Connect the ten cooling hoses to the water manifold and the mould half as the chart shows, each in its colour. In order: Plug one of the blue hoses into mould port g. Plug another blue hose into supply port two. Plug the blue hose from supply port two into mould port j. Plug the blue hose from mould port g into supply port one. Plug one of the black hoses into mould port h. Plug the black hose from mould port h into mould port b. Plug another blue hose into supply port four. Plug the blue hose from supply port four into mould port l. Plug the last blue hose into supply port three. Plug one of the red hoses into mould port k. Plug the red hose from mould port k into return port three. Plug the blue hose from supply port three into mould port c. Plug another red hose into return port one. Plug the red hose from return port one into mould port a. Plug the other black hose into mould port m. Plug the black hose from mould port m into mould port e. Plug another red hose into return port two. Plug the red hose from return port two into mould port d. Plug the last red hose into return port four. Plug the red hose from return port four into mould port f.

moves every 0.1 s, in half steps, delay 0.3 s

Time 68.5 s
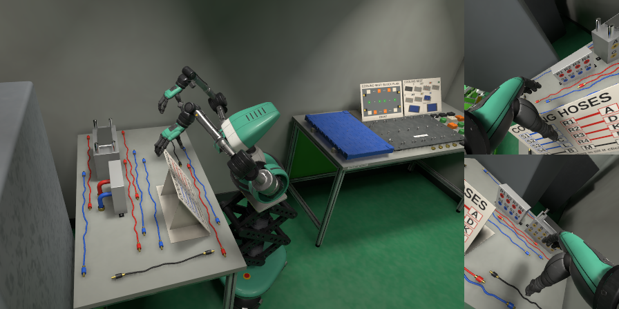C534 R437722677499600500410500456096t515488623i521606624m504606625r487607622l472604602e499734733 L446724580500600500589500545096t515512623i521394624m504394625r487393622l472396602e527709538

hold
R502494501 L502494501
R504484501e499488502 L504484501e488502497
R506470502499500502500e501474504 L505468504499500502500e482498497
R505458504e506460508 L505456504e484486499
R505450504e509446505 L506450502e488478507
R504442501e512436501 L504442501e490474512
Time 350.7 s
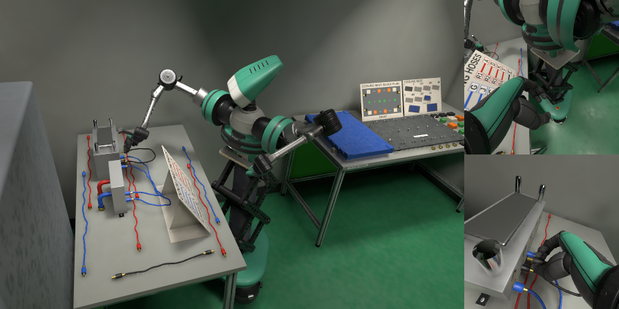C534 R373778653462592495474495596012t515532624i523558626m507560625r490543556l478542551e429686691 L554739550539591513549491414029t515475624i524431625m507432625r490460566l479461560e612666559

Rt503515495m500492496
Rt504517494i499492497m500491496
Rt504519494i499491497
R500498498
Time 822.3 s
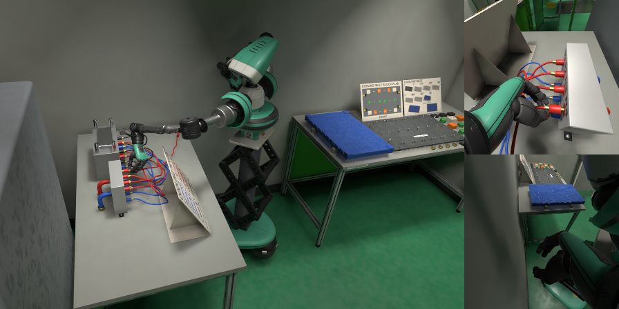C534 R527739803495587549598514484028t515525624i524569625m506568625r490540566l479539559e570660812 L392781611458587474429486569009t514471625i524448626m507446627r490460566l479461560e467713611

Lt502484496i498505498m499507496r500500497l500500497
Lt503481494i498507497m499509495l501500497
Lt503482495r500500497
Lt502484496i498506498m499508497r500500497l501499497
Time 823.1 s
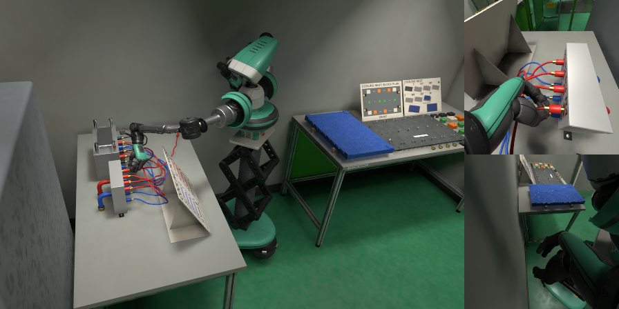C534 R527739803495587549598514484028t515525624i524569625m506568625r490540566l479539559e570660812 L392781611458587474429486569005t514469625i524450625m506448626r490460561l479460555e467713611

L486500495t502489497i499504498m499507497l500499499
L482500494t502488497i498505498r499499499l500499499
L478502493t503487497i498505498m499508497r499499499
L475504494t504485496i498506498m499509496l500499499
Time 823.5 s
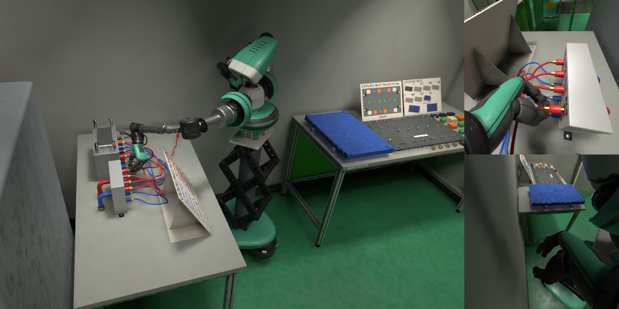C534 R527739803495587549598514484028t515525624i524569625m506568625r490540566l479539559e570660812 L392781611459587474428486569005t513469625i524451625m507448626r491459558l479460553e467712612

L476504495t505484496r500499499l500499499
L477502498t505483495i498507497m499510495r500499499
L480502500t505482495i498508497m499511495r500499499
L486498499r500499499
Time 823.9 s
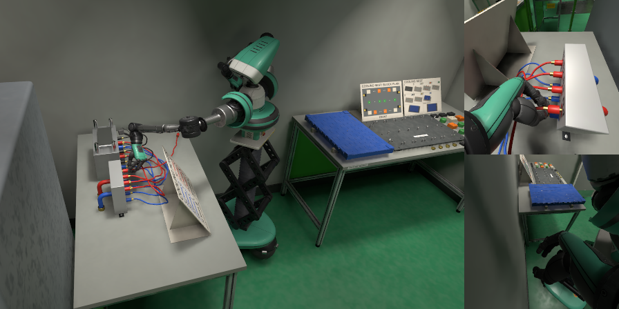C534 R528739803495587549598515484028t515525624i524569625m506568625r490540566l479539559e570660812 L390780610459587474428486568004t511468625i524451625m507448627r490458557l478459552e465712613

L486498495
L488502493
L488504493
L485504496
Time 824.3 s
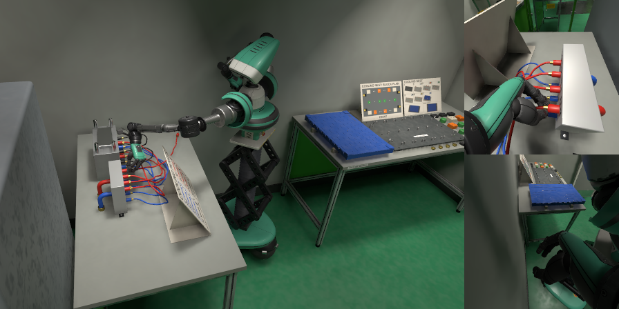C534 R528739803495587549598515484028t515525624i524569625m506568625r490540566l479539559e570660812 L390780610459587474428487568003t511467625i525450626m508448627r490457556l478458551e465712613

L484504498
hold
L484504498
hold
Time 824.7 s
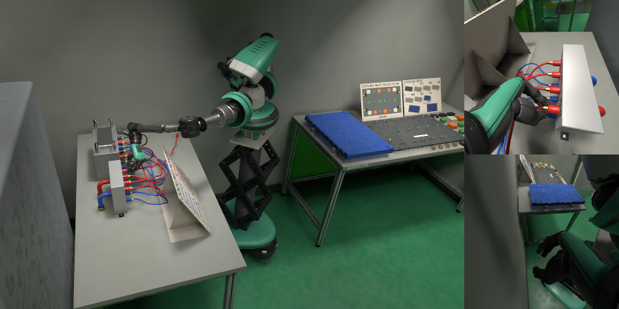C534 R528739803495587549598515484028t515525624i524569625m506568625r490540566l479539559e570660812 L390780610459587474428487568003t511467625i525451625m508448627r490457556l478458551e465712613

hold
L493504500
L502504501
L506504502
L508502503
L508502503
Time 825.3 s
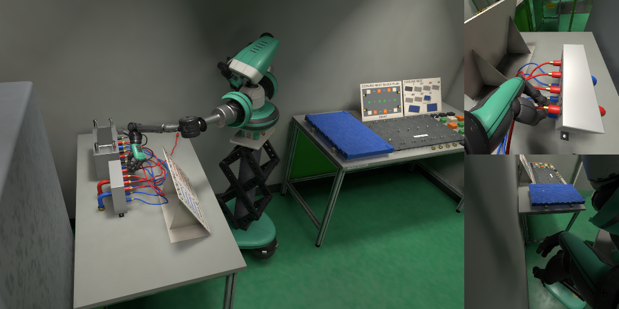C534 R527739803495587549598514484028t515525624i524569625m506568625r490540566l479539559e570660812 L390780610458587474428486568003t512467625i525451625m508448627r490457556l478458551e466712613

hold
Lt504481494i496509496m498512494
hold
Li497508497
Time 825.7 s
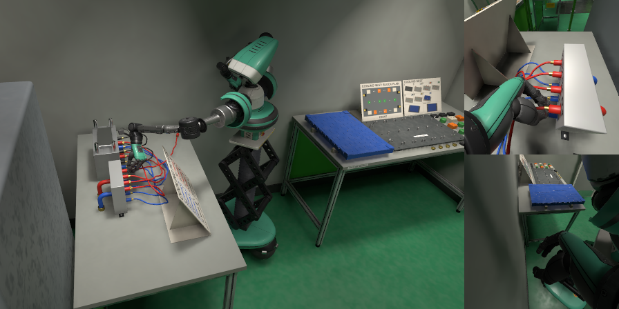C534 R527739803496587549598514484028t515525624i524569625m506568625r490540566l479539559e570660812 L390780610458587474429486569003t512468625i525451625m508448627r490457556l478458551e467713612

Lt504487496i499502499m497505496r500501502l501501501
Lt503498498i501491500m499493498r500502506l501503503
Lt503506500i501483501m498484499r500502505l501502507
Lt502507499i499482499m499485498r500501507
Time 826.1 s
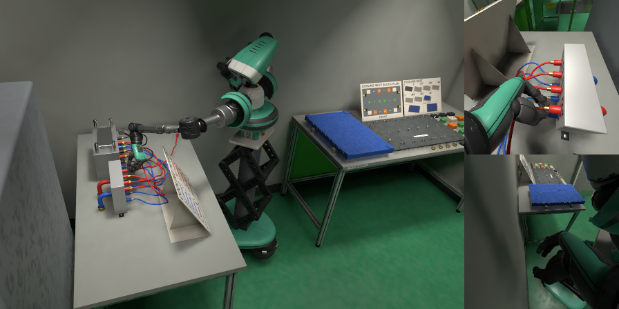C534 R527739803496587549598514484028t515525624i524569625m506568625r490540566l479539559e570660812 L390780610458587474429486569005t512468625i524451625m508447627r490458557l479459552e467713612

Lt501507500i499486499m498488499l500500504
Lt500503500i499494500m499496500r500501503
Li500499500r500500502l500500501
L500496500t500499500r500500501l500500501
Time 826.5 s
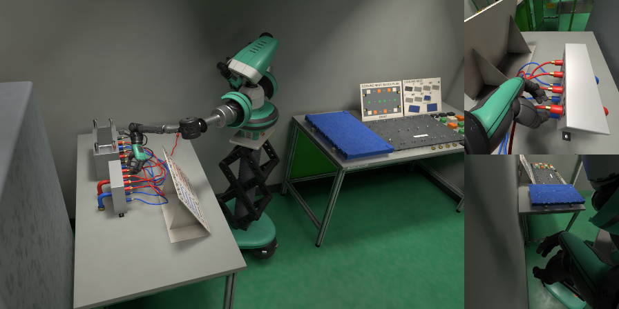C534 R527739803495587549598514484028t515525624i524569625m506568625r490540566l479539559e570660812 L391780610458587474428486568027t515475624i524433625m507432625r490460564l479461558e467713612

L508476503m500501500
L515452504
L516426505
L514414508500504500500
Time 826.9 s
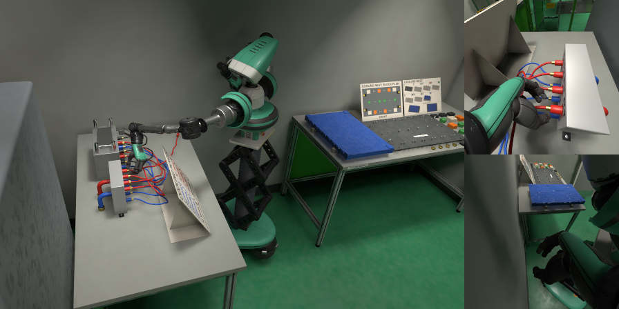C534 R527739803496587549598514484028t515525624i524569625m506568625r490540566l479539559e570660812 L392779611458587474429486569029t515475624i524432625m506431625r490460566l479461559e468712611

L517428530502514501500
L522452554503526500500
L526476569503534500500
L528492573503538500500
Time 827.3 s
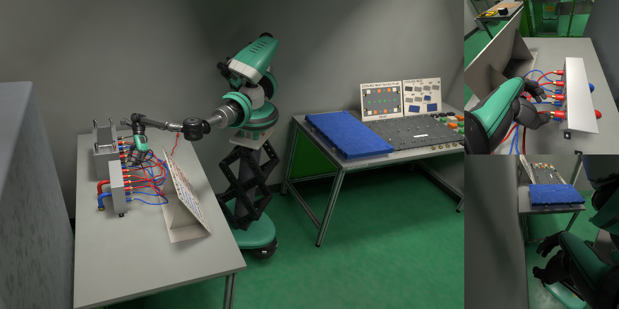C534 R527739803495587549598514484028t515525624i524569625m506568625r490540566l479539559e570660812 L395763613457587477432485571028t515475624i524432625m506432625r490460566l479461560e472712607

L528500576504540498500
L528502576504540498500
L528500576504540498500
L528500576502540497500
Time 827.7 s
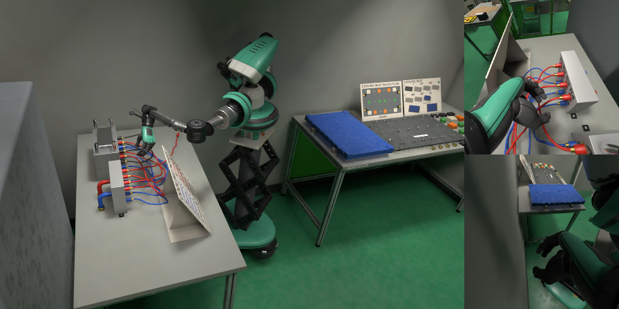C534 R527739803496587549598514484028t515525624i524569625m506568625r490540566l479539559e570660812 L401760629453588491453484586028t515475624i524432625m506432625r490460566l479461560e476713604

L528500576502538497500
L526500576504538498500
L526498576505540496500
L527500575504540495500
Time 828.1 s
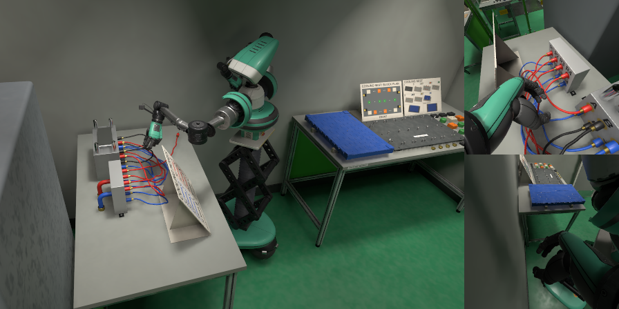C534 R527739803495587549598514484028t515525624i524569625m506568625r490540566l479539559e570660812 L407761645454588505478483596028t515475624i524432625m506432625r490460566l479461560e477713603

L528500576502540497500
L527500577502540497500e486490509
Re498496499 L527498577502540497500e483484512
L526498576502540497500
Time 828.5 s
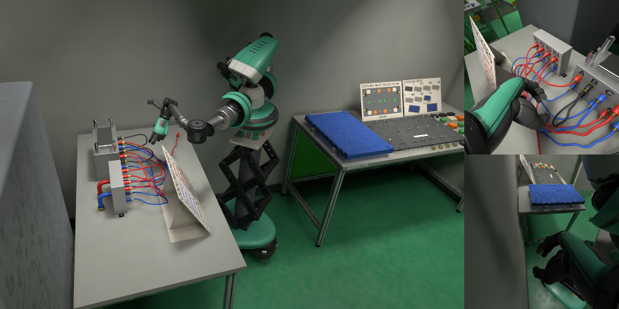C534 R527739803495587549598514484028t515525624i524569625m506568625r490540566l479539559e570660812 L413761661459589520505481598028t515475624i524432625m506432625r490460566l479461560e475712605

L526500576502540497500
L526500576502540494500
L526500579501540496500
L526498579502540497500
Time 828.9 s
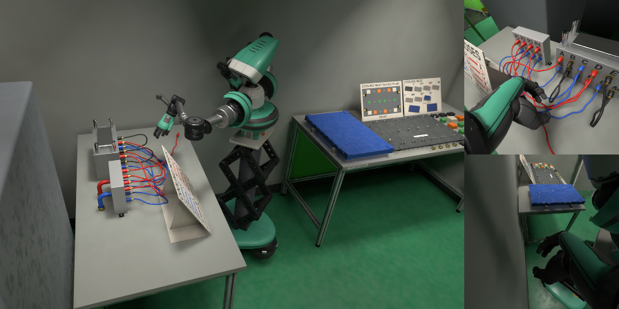C534 R527739803496587549598514484028t515525624i524569625m506568625r490540566l479539559e570660812 L419761678468590531532479592028t515475624i524432625m506432625r490460566l479461560e471709608

L526498579502540497500e475482527
L524498578501540496500e472474534
L524498578501540496500
L524498578501540496500
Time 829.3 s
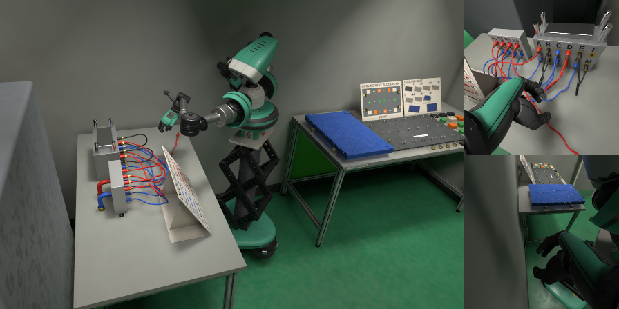C534 R527739803495587549598514484028t515525624i524569625m506568625r490540566l479539559e570660812 L425761694481590539556477579028t515475624i524432625m506432625r490460566l479461560e466706613

L526500579501540496500
L526500579500540497500
L525498581500540497500
L525498581500540497500
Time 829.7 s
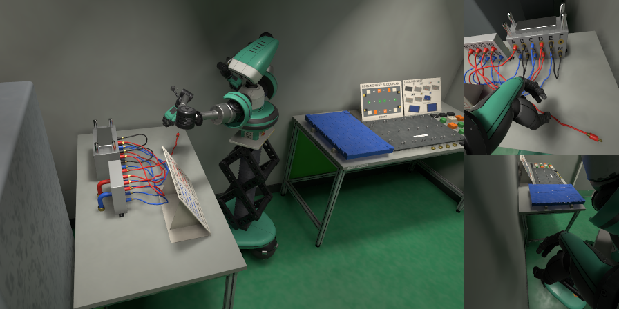C534 R527739803495587549598514484028t515525624i524569625m506568625r490540566l479539559e570660812 L431761711496591542576475560028t515475624i524432625m506432625r490460566l479461560e460702622

L525498581501540496500
L524500578499540494500e478484553
L520500564500532497500
L515498546500524500500
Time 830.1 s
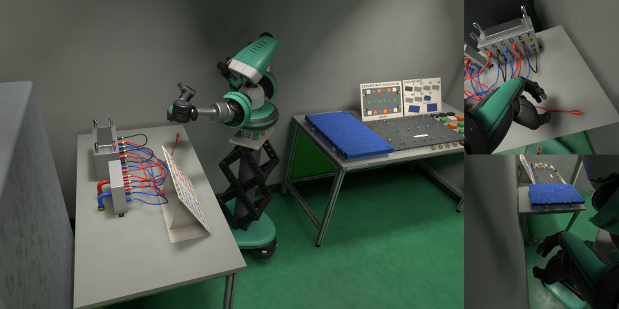C534 R527739803495587549598514484028t515525624i524569625m506568625r490540566l479539559e570660812 L437760729512591540590473534028t515475624i524432625m506432625r490460566l479461560e454700633

L509498524500512500500
hold
hold
hold
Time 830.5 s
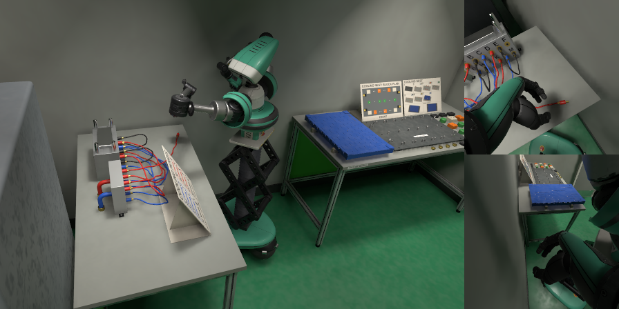C534 R527739803495587549598514484028t515525624i524569625m506568625r490540566l479539559e570660812 L440760738519591537594473520028t515475624i524432625m506432625r490460566l479461560e451698640

hold
B500501499
B502508490
B505520473
B509533455
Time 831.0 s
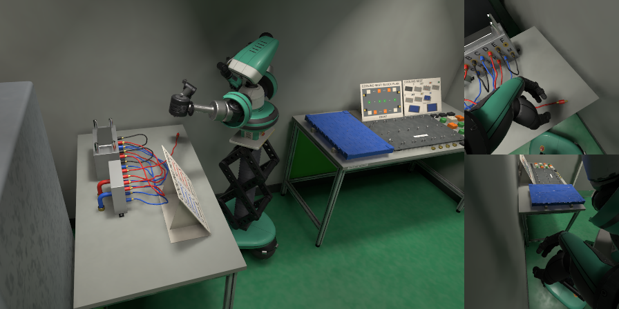C534 R527739803495587549598514484028t515525624i524569625m506568625r490540566l479539559e570660812 L440760737518591537594473520028t515475624i524432625m506432625r490460566l479461560e451698640

B512542444
B513546439
B512543443
B510534454
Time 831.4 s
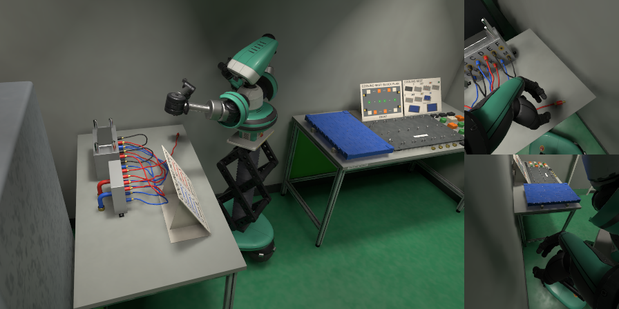C534 R530739798500587549596515475028t515525624i524569625m506568625r490540566l479539559e573660800 L438760741521591535596473512028t515475624i524432625m506432625r490460566l479461560e435698643

B506521471
hold
hold
hold
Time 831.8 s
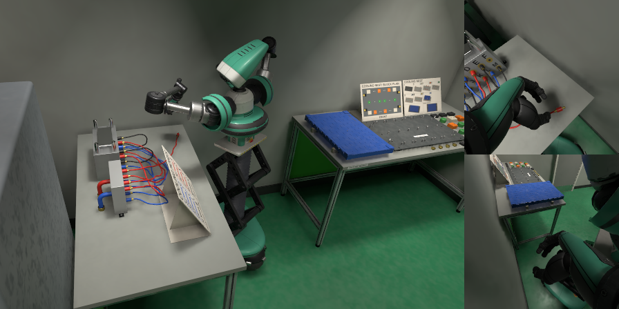C534 R529739787508587549591514461028t515525624i524569625m506568625r490540566l479539559e574660786 L429761743527591532596472498028t515475624i524432625m506432625r490460566l479461560e417698648

hold
hold
hold
hold
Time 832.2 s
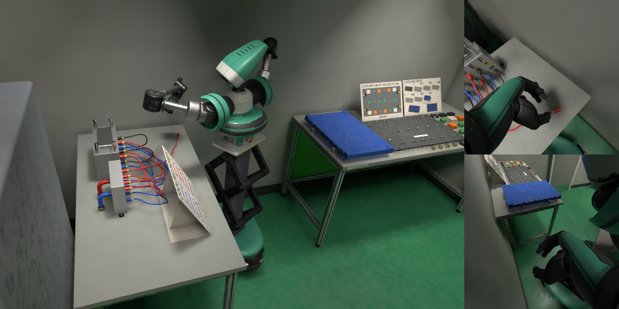C534 R531739788508587549591515460028t515525624i524569625m506568625r490540566l479539559e575660785 L431760745527591532596473497028t515475624i524432625m506432625r490460566l479461560e417698648

hold
hold
hold
L498526499
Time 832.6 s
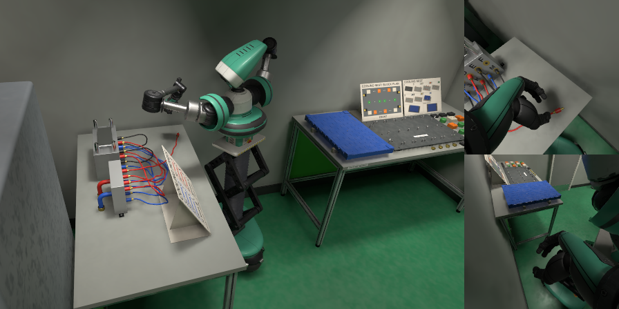C534 R530739787508587549591514460028t515525624i524569625m506568625r490540566l479539559e574660785 L430760745527591532596472497028t515475624i524432625m506432625r490460566l479461560e417698648

L496556500
L495584502
L496598505500502500500
L496608505
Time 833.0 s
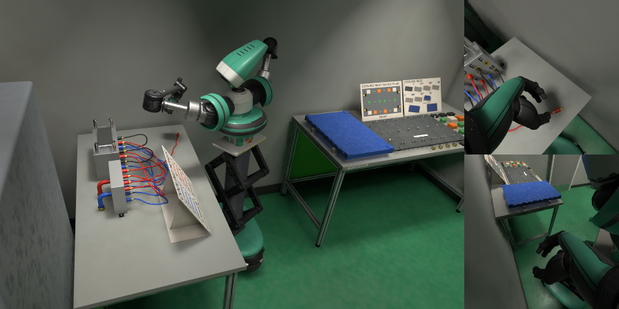C534 R530739787508587549591514460028t515525624i524569625m506568625r490540566l479539559e575660785 L430766745527591532596472497028t515475624i524432625m506432625r490460566l479461560e416700649

L496606505e493540521
L497588501e497532523
L497562501502500501500
L497532501
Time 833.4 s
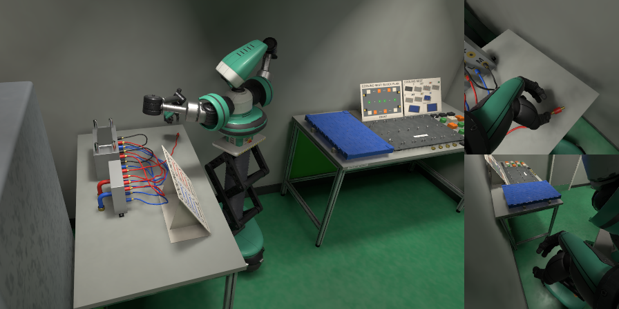C534 R530739787508587549591514460028t515525624i524569625m506568625r490540566l479539559e575660785 L429784746528591531596472496028t515475624i524432625m506432625r490460566l479461560e415708653

L500510500
hold
hold
hold
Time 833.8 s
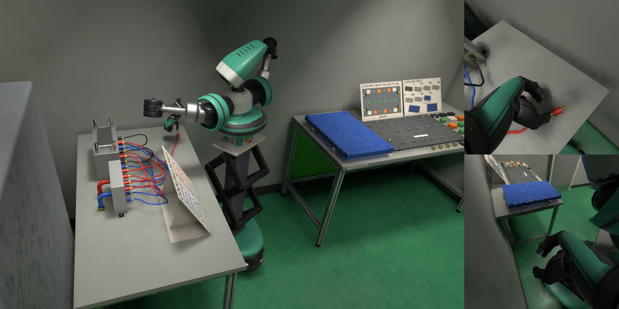C534 R530739787508587549591514460028t515525624i524569625m506568625r490540566l479539559e575660785 L429795746528591532596472496028t515475624i524432625m506432625r490460566l479461560e415712655

L500500500
L503502503500500504500
L510508508501500513500
L518514514499498523500
L523518518500498532500
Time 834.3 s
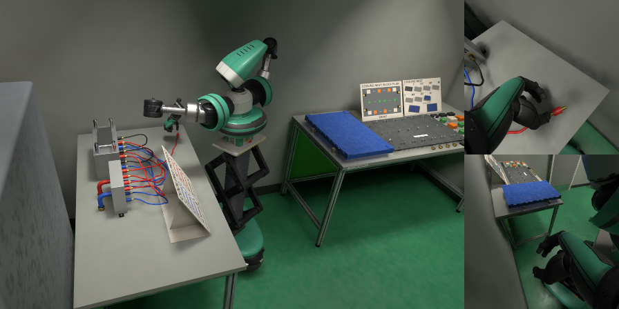C534 R530739787508587549591514460028t515525624i524569625m506568625r490540566l479539559e575660785 L429796746527591532596473496028t515475624i524432625m506432625r490460566l479461560e415712656

L526524521500498537500
L526530521501498535500
L520536515502498527500
L510538508502498516500
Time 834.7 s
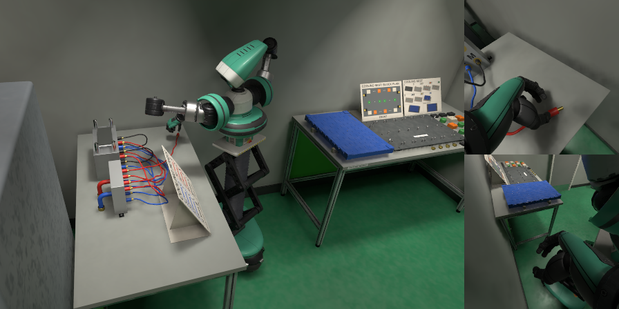C534 R530739787508587549591514460028t515525624i524569625m506568625r490540566l479539559e575660785 L432799749507595532600494497028t515475624i524432625m506432625r490460566l479461560e416715668

L504532502
L500526500
L500516500
hold
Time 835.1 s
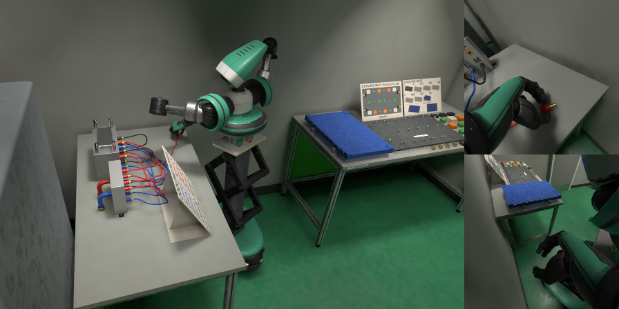C534 R530739787508587549591514460028t515525624i524569625m506568625r490540566l479539559e575660785 L434807752494594533600507498028t515475624i524432625m506432625r490460566l479461560e419721677

hold
L499502497t500496500i500504500m500505500
L500502496
Li500504500m500505500
Lt499497500i500504500m500505500
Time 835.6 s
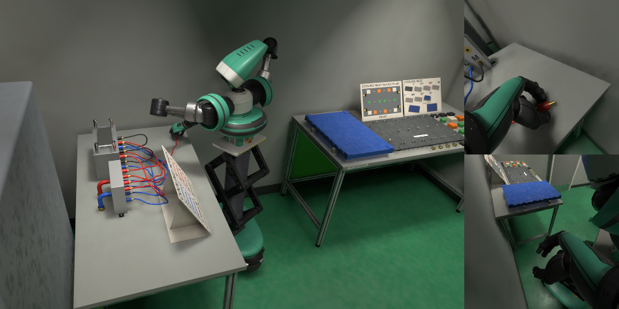C534 R530739787508587549591514460028t515525624i524569625m506568625r490540566l479539559e575660785 L434808752494594533600507498028t515474624i524432625m506432625r490460566l479461560e419722677

Lt499497500i500504500m500505500
Lt500497500i500504500m500505500
Lt500501500i500505500m500501500
Lt500496499i499501499m500502499
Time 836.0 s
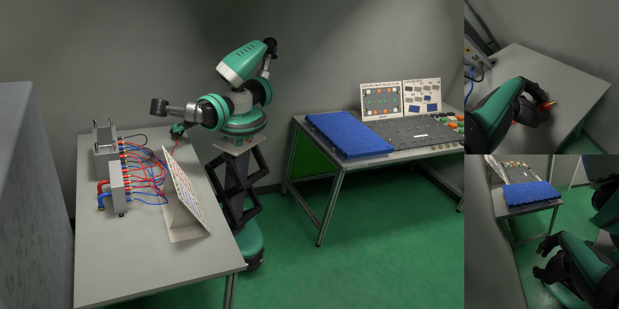C534 R530739787508587549591514460028t515525624i524569625m506568625r490540566l479539559e575660785 L434808751494594533600507498017t515470624i524438625m507438625r490460566l479461560e419722677

Lt501489497i499503499m499505498r500500498l500500498
L501500498t502481494i498506497m499508496r500500497l501500497
Lt502482494i499508497
Li499509497m500509496r500500497l501499497
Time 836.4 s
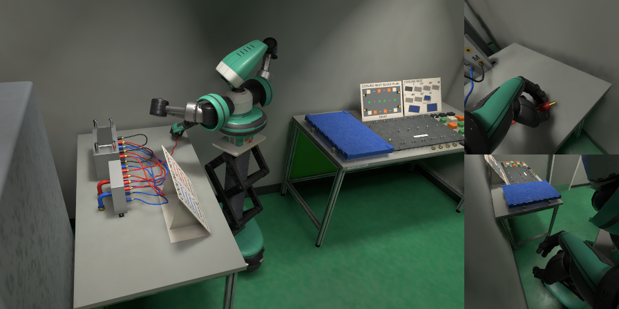C534 R530739787508587549591514460028t515525624i524569625m506568625r490540566l479539559e575660785 L434808751494594533600507498015t515469624i524439625m507439625r490460566l479461559e419722677

Lt501489497i499506498m500506498r500500497
Ll500500498
Lr500500497l500500498
Ll500500498
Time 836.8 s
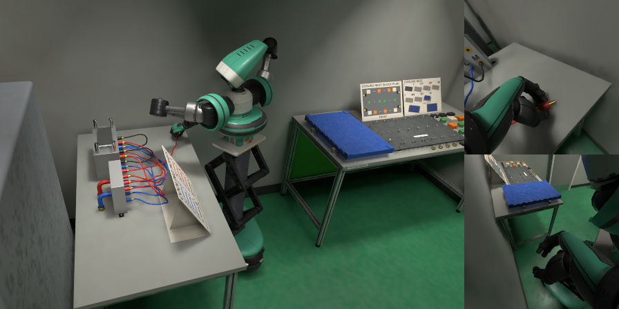C534 R530739787508587549591514460028t515525624i524569625m506568625r490540566l479539559e575660785 L434808751494594533600507498014t515467624i524439625m507439625r490460562l479460556e419722677

hold
L500496500r500499498l500499498
L500482500
L500462500
L500434500500496500500t500488497r499499499l500499499
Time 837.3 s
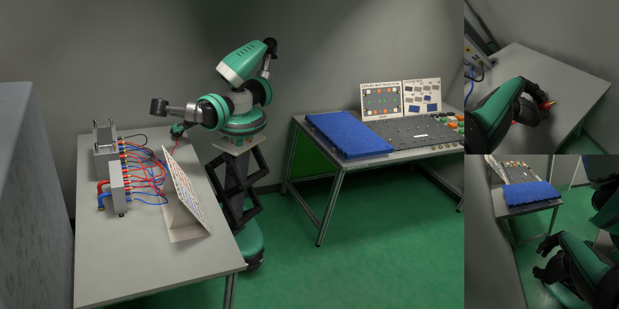C534 R530739787508587549591514460028t515525624i524569625m506568625r490540566l479539559e575660785 L434808751494594533600507498014t515468624i523439625m506439625r490460559l479460553e419722677

L502412501500492500500
L502396501500486500500t500487496r499499499
L503390499498482499500t501486495i499507498m499507497r500499499e500444496
L502386501498480499500t502484495m499508497
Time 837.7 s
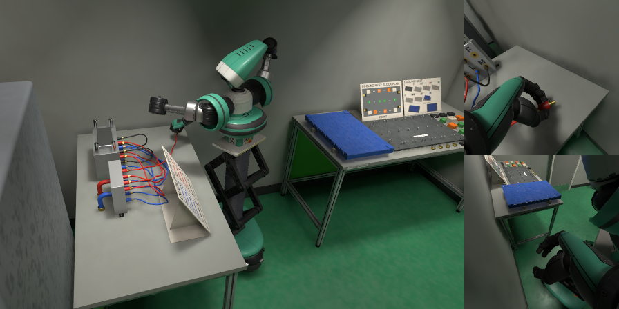C534 R530739787508587549591514460028t515525624i524569625m506568625r490540566l479539559e575660785 L434793751493594533600507502014t515468624i523439625m506439625r490458557l478458551e418715675

L500386500499478502500t502483494i499508497m499509496r500499499
L492388492498474504500
L484394487497470507500e511444505
L473412480495466511500e517428507
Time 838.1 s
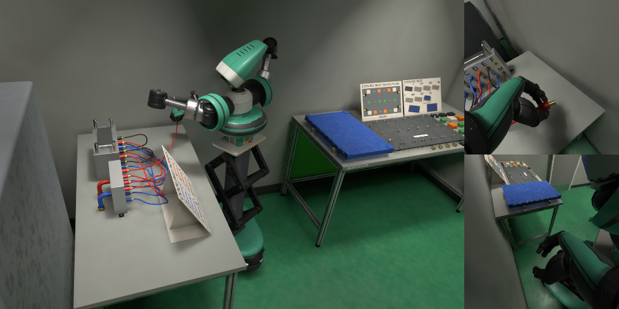C534 R530739787508587549591514460028t515525624i524569625m506568625r490540566l479539559e575660785 L434773751489594531599507514014t515467624i523439625m506439625r490458556l478458551e418705674

L466434473494466515500e525424513
L457460467492464518500e527432513
L452480465492464518500e528442516
L450494464491466518500e530450521
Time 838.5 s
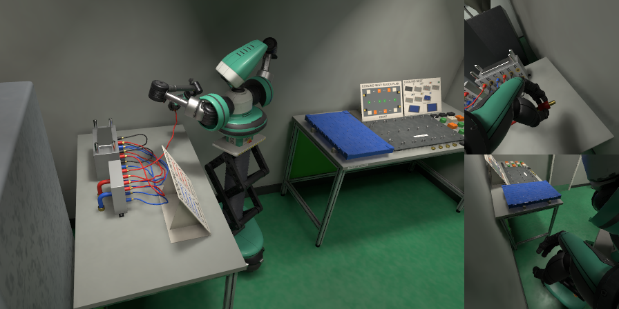C534 R530739787508587549591514460028t515525624i524569625m506568625r490540566l479539559e575660785 L429755747476594525592514535013t515467624i524440625m506439625r490457556l478458551e421692675

L448496463488466519500e529456523
L447500461486466518500e532462528
L445500460488464514500e521478522
L441498459489464511500
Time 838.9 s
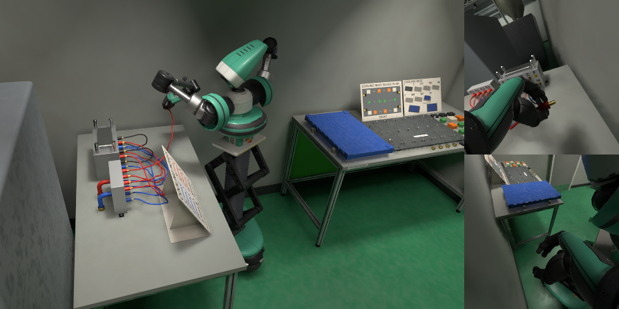C534 R530739787508587549591514460028t515525624i524569625m506568625r490540566l479539559e575660785 L418752739459591511578529555013t515467624i524440625m506439625r490457556l478458551e427681678

L440500456491462507500t501486496i499507498m500507497
L437500454497462503500t500489497i499505499m500506498
L435500454503462499500
L435498454509462495500
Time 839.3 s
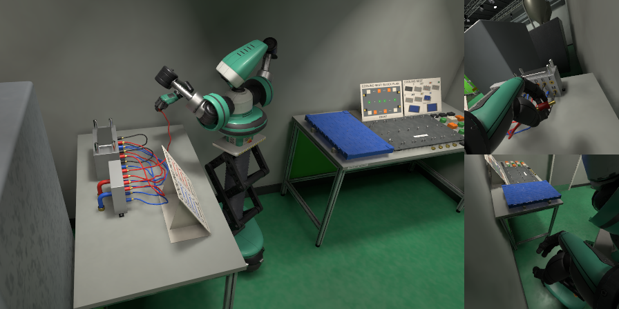C534 R530739787508587549591514460028t515525624i524569625m506568625r490540566l479539559e575660785 L405752730451587493559539570013t515467624i524440625m506439625r490457556l478458551e429679681

L438498455513464495500
L442498457516466493500
L444498457520466493500
L445498456522466494500
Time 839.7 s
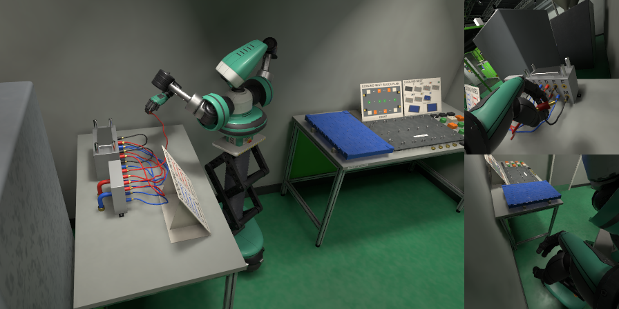C534 R530739787508587549591514460028t515525624i524569625m506568625r490540566l479539559e575660785 L392752720457589484539534586014t514468624i523439625m506439625r490457556l478458551e425682675

L444500457521468496500
L450506460519468497500
L454516464518466499500
L460534471515464500500
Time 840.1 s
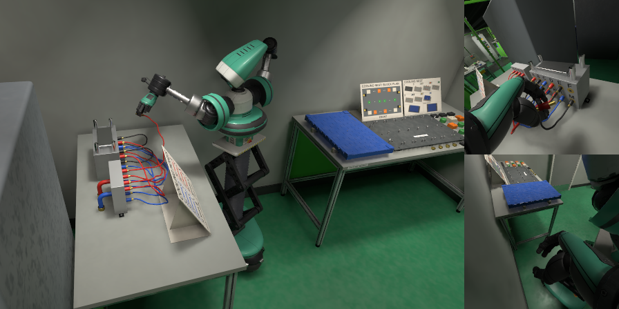C534 R530739787508587549591514460028t515525624i524569625m506568625r490540566l479539559e575660785 L381753712465593488518519596014t514468624i523439625m506439625r490457556l478458551e422685666

L468552478513464501500t501488496i499506498m500507497
L478572485510462502500t501486496i499507498m500508497
L487584490506462502500t501484494m500509496
L493580497504470502500t501483494i499508497
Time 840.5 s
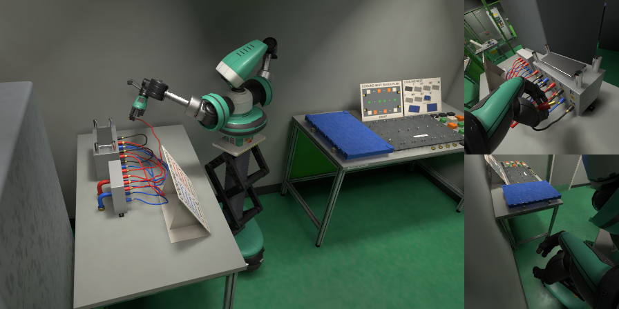C534 R530739787508587549591514460028t515525624i524569625m506568625r490540566l479539559e575660785 L372759705468594490493508599014t514468624i523440625m506439625r490457556l478458551e419691664

L498562499502478501500
L500532500
L502510501500496500500t501486496i499506498m500508497
Lt501489497i499505499m500507497
